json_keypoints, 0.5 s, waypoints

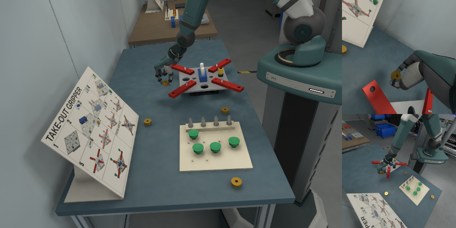R 240 -483 105, 0 0 -100, 32 -95 0, 14, tips 15 25 125, 15 64 126, 6 44 64. Base. Camera 860 272 642, -52 -62 -59, -71 70 -11
{"arm": {"points": [239.8, -482.5, 224.6, 234.4, -466.3, 104.6, 245.4, -498.7, 104.6], "thumb": [15.0, 24.6, 124.6], "index": [15.2, 63.7, 125.7], "middle": [6.3, 44.0, 64.3]}, "base": [0.0, 0.0, 0.000]}

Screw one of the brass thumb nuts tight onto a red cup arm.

{"arm": {"points": [167.0, -422.3, 230.2, 164.2, -411.6, 110.3, 168.6, -431.1, 110.2], "thumb": [16.1, 39.1, 121.4], "index": [16.9, 49.6, 121.6], "middle": [6.3, 44.0, 62.8]}}
